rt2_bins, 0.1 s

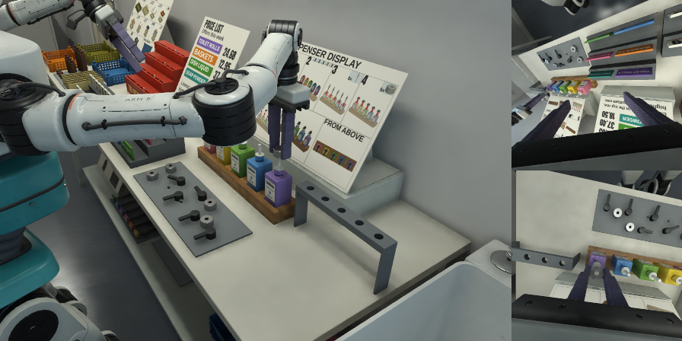R 506 -392 996, 0 0 -100, 25 97 0, 31. L 540 174 1090, 21 -60 -77, 41 77 -48, 128. Base. Camera -177 -895 1445, 66 55 -51, 64 -77 0

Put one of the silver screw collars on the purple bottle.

0 128 128 126 129 127 128 213 128 128 128 128 128 128 0 128 128 128
